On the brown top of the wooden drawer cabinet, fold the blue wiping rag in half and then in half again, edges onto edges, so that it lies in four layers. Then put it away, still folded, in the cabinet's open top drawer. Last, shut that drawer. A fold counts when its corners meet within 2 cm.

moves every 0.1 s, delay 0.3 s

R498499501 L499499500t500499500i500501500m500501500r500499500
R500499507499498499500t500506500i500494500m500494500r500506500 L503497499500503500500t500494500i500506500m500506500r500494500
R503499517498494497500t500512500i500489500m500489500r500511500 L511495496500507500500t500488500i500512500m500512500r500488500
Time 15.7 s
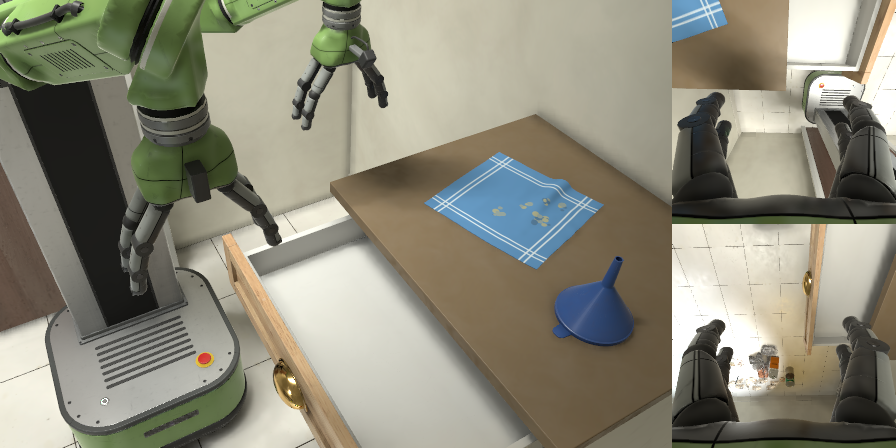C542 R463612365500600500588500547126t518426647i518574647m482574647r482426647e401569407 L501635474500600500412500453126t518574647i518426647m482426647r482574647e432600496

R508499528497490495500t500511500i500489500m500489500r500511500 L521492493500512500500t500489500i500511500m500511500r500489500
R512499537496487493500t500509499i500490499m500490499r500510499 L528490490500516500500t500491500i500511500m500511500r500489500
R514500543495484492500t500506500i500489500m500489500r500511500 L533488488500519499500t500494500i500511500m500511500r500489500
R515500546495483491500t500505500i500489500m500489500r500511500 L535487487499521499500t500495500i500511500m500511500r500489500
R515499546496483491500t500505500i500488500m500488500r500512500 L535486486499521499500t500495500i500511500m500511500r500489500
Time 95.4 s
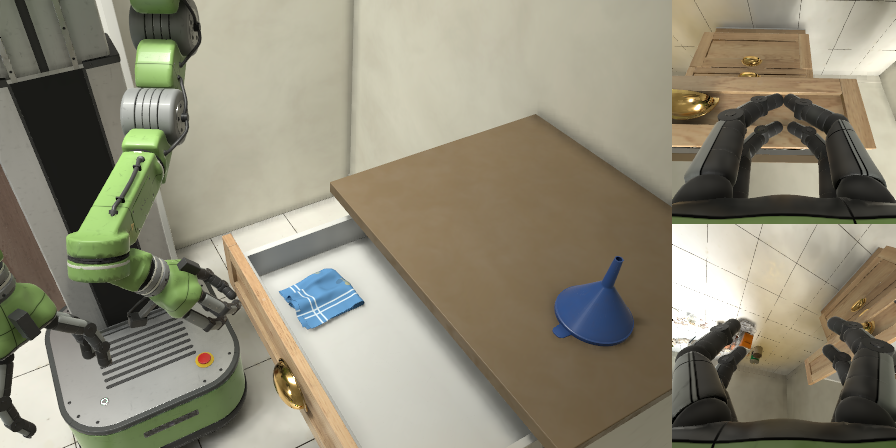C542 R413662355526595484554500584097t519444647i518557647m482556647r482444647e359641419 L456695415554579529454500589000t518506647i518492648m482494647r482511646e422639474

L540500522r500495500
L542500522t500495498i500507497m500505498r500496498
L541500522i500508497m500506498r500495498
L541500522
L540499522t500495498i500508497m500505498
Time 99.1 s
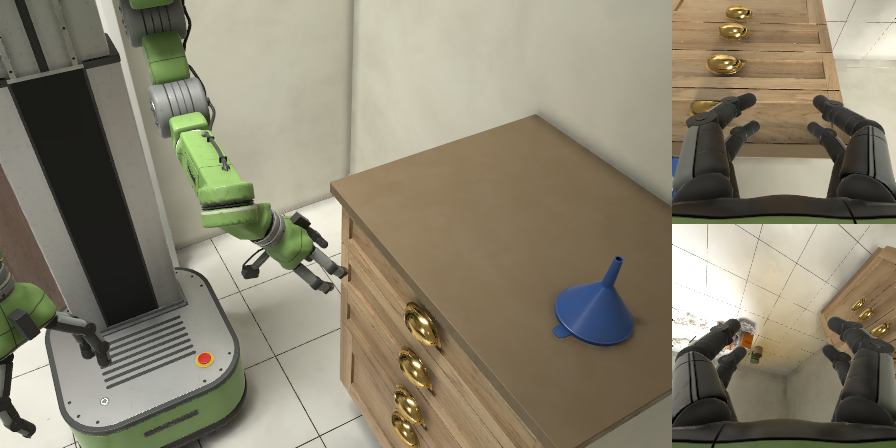C542 R413662354526595484554500584097t519444647i518557647m482556647r482444647e359641419 L493691435555579528454500589063t518540646i518460647m482462647r482539647e428644488

hold
Lt500499500i500501500
hold
hold
hold
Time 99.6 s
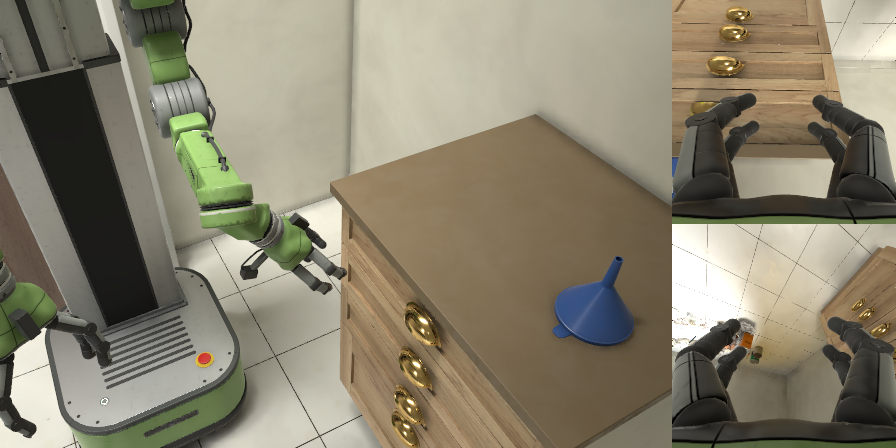C542 R413662355526595484554500584097t519444647i518557647m482556647r482444647e359641419 L493692435555579529454500589062t518539646i518461647m482462647r482538647e428644488

hold
hold
hold
hold
hold
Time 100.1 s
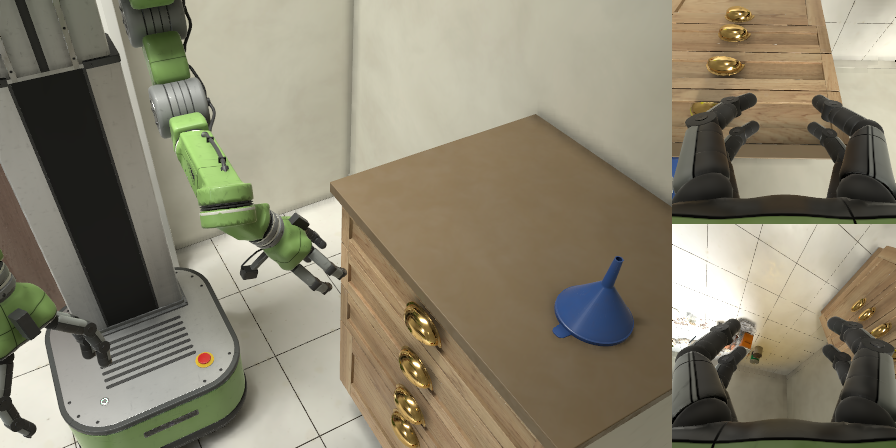C542 R413662355526595484554500584097t519444647i518557647m482556647r482444647e359641419 L493692435555579529454500589061t518538646i518462647m482462647r482538647e428644488

done
